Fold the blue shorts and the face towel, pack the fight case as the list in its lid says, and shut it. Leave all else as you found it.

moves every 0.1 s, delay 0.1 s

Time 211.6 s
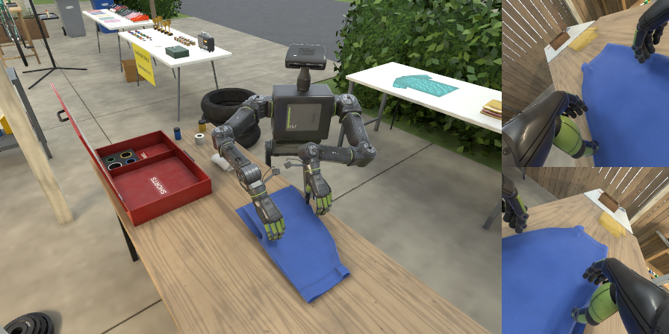C536 R520708447506600503560499420060t515509624i521584626m504584626r487585622l473587609e471662533 L560708473496600495456503590060t515491625i521416626m504416625r487416622l473413609e618678529

R497506501500498500500 L492506498500498501500
L497503499
hold
R501498502500500500500 L501498501
hold
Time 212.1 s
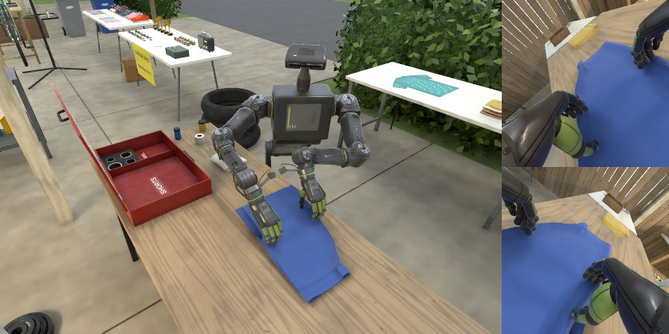C536 R518710447506600503562499421060t515509624i521584626m504584626r487585622l473587609e471663533 L557710472495600495453502588060t515491625i521416626m504416625r487416622l473413609e615679529

hold
hold
R502498501
L502499501
R502498501
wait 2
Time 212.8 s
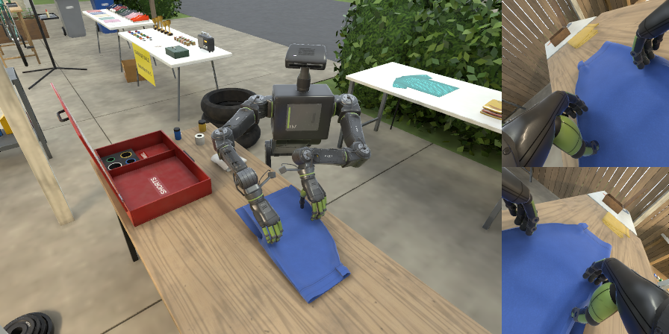C536 R519710447506600503562499421060t515509624i521584626m504584626r487585622l473587609e471663533 L557710472495600495453502588060t515491625i521416626m504416625r487416622l473413609e616679529

hold
R502501502 L501502501
R503507503 L501507501
R504511503 L502511501
R504512503 L502512501
R504509503 L501510501
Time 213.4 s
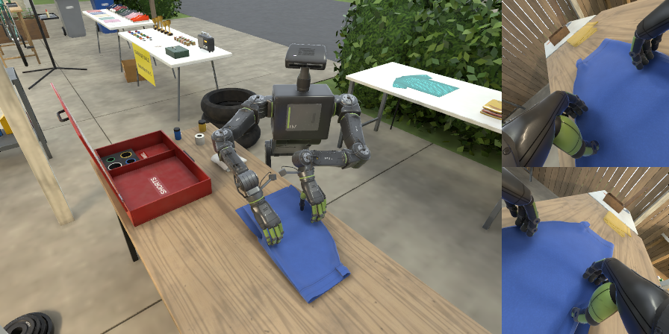C536 R520715448506600503562499421060t515509624i521584626m504584626r487585622l473587609e471665533 L558715472495600495453502588060t515491625i521416626m504416625r487416622l473413609e616681530

R503505503 L501507501500499500500
R502503502 L500504500
R501503502 L500503500
R501504501 L501504501
hold
